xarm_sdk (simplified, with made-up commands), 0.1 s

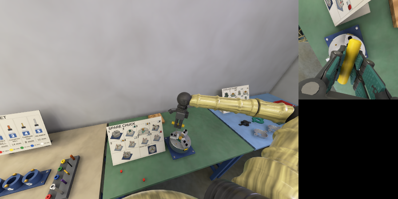R 513 -435 257, 0 1 -100, 70 -71 -1, 20. Base. Camera 131 -36 834, 76 -33 -57, -40 -92 0
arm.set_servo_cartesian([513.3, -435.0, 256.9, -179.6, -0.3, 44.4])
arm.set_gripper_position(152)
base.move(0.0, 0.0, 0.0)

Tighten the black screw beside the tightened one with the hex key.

arm.set_servo_cartesian([513.4, -433.8, 257.4, -179.5, 0.4, 18.9])
arm.set_gripper_position(0)
